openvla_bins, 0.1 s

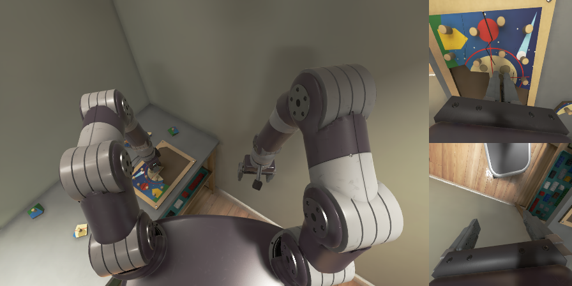R 146 127 735, 0 56 83, -100 -5 3, 94. L -274 115 904, 0 56 83, -68 -61 41, 11. Base. Camera 1603, 0 -56 -83

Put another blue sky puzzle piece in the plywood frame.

128 128 128 128 128 128 255 128 128 128 128 128 128 0 128 128 128
